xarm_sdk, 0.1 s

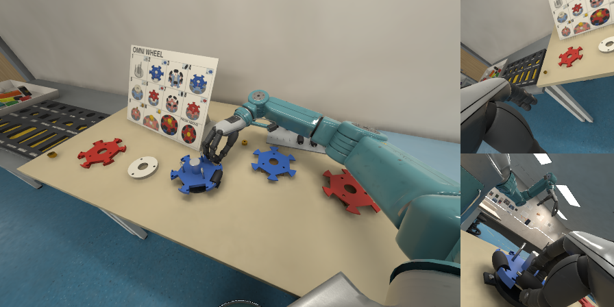R 519 -115 53, -26 54 -80, -18 79 58, 19, tips 15 29 125, 24 63 126, 6 64 126. L 331 438 268, 0 0 -100, -100 0 0, 96, tips 15 12 123, 21 -106 124, 4 -106 125. Base. Head -23 44. Camera 203 -31 382, 66 -27 -70, -38 -92 0
right.set_servo_cartesian([519.1, -114.5, 53.3, 144.0, -6.4, -162.8])
right.set_gripper_position(172)
right.move_thumb(15.5, 28.8, 124.7)
right.move_index(24.1, 62.9, 125.8)
right.move_middle(6.0, 63.5, 125.6)
left.set_servo_cartesian([331.1, 437.6, 267.9, 180.0, 0.0, -90.0])
left.set_gripper_position(850)
left.move_thumb(15.1, 12.0, 123.1)
left.move_index(21.2, -105.7, 124.2)
left.move_middle(4.0, -106.2, 125.3)
base.move(0.0, 0.0, 0.0)
head.move(-22.5, 44.3)

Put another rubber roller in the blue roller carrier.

right.set_servo_cartesian([520.5, -113.7, 52.1, 143.9, -5.7, -162.8])
right.set_gripper_position(39)
right.move_thumb(15.9, 34.0, 123.7)
right.move_index(23.2, 60.0, 125.3)
right.move_middle(6.8, 61.5, 125.2)
left.set_servo_cartesian([331.0, 437.5, 268.0, 180.0, 0.0, -90.0])
head.move(-22.4, 44.3)
